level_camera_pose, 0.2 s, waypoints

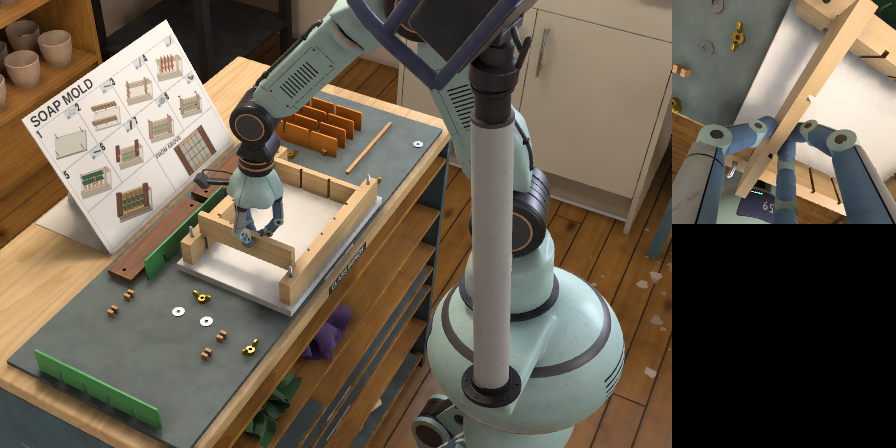R -134 1055 1163, -7 100 -3, 49 6 87, 7, tips 0 -17 146, 6 6 144, -6 6 144. Base. Camera 1168, 1 66 75, 100 -1 0
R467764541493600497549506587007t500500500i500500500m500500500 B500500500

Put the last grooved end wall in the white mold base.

R467766541493600497549506587000t500513493i490491492m509492493
